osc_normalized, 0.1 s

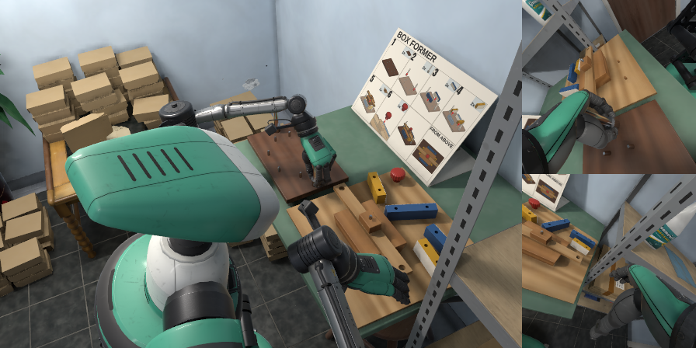R 381 -104 1005, 0 0 -100, 100 0 0, 96, tips 15 -12 123, 21 106 124, 4 106 125, -13 107 122, -28 104 102. L 420 348 844, -1 0 -100, -35 94 1, 16, tips 15 -32 124, 23 -62 125, 7 -64 125, -10 -42 56, -22 -42 51. Base. Camera 165 -477 1743, 9 70 -71, 98 -20 -8

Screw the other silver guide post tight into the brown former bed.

[0.000, 0.000, 0.000, 0.000, 0.000, 0.000, -1.00, 0.000, 0.000, 0.000, 0.000, 0.000, 0.000, 0.000, 0.000, 0.000, 0.000, 0.000, 0.000, 0.000, 0.000, 0.000, 0.005, 0.006, 0.000, 0.001, 0.002, -0.351, 0.97, 0.000, 0.000, 0.000, 0.000, 0.000, 0.000, 0.000, 0.000, 0.000, 0.000, 0.000, 0.000, 0.000, 0.000, 0.000, 0.000, 0.000, 0.000]
